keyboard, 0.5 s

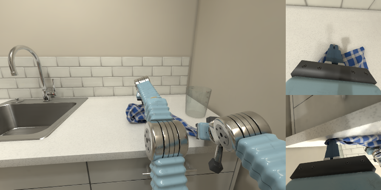R 230 272 400, 14 58 81, -98 0 18, 0. L 26 273 745, 12 67 73, 99 0 -16, 3. Camera 1203, 0 29 96, 100 0 0

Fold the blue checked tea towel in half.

L> a3 r31 s15 k2 q1 j9 z3
